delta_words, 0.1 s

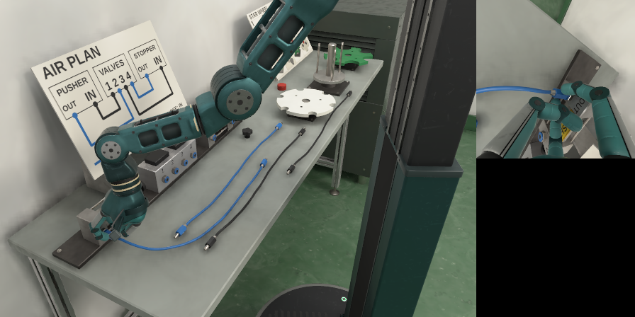R -304 666 686, -42 90 11, -76 -42 49, 28, tips 0 29 106, 17 10 149, -16 9 148. Base. Camera 1534, -2 56 83, 100 3 0

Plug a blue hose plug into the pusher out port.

R right 0 tipaway 0 open 12t500500500i509505500m490506500 B500500500
